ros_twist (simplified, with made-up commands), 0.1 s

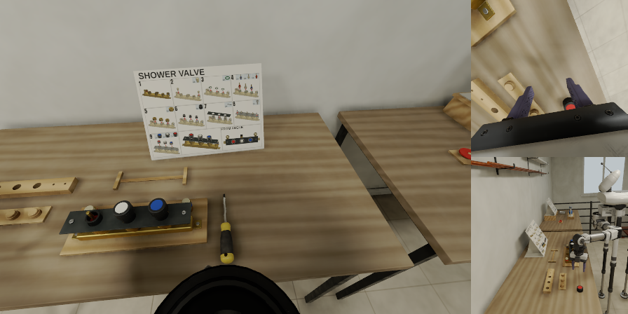R 475 571 87, 0 -1 -100, -95 32 0, 65. Base. Head -6 47. Camera 249 -8 554, 68 -7 -73, -10 -100 0

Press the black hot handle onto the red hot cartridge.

twist: {linear: {x: -0.001, y: 0.046, z: -0.020}, angular: {x: 0.00, y: 0.00, z: 0.00}}
gripper: {position: 0.065}
cmd_vel: {linear: {x: 0.000, y: 0.000}, angular: {z: 0.00}}
head: {pan: 0.00, tilt: 0.00}
